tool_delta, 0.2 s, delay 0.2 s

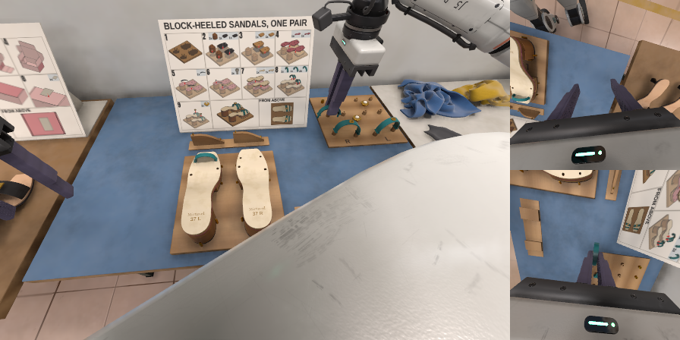R 195 319 419, 0 100 0, -8 0 100, 11. L -374 304 152, 0 100 0, -89 0 -46, 76. Head -31 55. Camera 462, 0 82 58, 100 0 0

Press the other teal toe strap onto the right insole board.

R586469499500501500489 L500500500 E501500
